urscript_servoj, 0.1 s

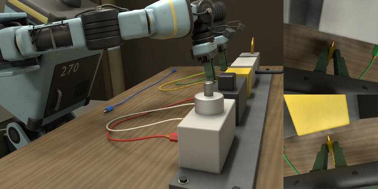R joints 123 -1 -89 60 84 -88 61, 613 35 58, 17 0 -99, 0 -100 0, 14. L joints 122 40 -89 86 85 -86 46, 614 245 58, 18 0 -98, 0 -100 0, 14. Torso joints 376. Base. Camera 804 -784 263, -46 84 -27, 89 45 -9
servoj([2.1434, -0.0120, -1.5549, 1.0445, 1.4678, -1.5307, 1.0601]) # right
rq_move(222) # right
servoj([2.1355, 0.7054, -1.5464, 1.5065, 1.4819, -1.5062, 0.8040]) # left
rq_move(222) # left
set_torso([0.376])
set_base([0.000, 0.000, 0.0000])

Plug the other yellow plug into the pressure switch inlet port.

servoj([2.1426, -0.0188, -1.5540, 1.0225, 1.4670, -1.5302, 1.0463]) # right
rq_move(254) # right
servoj([2.1357, 0.7052, -1.5466, 1.5062, 1.4822, -1.5065, 0.8050]) # left
rq_move(254) # left
set_base([0.000, 0.000, -0.0002])
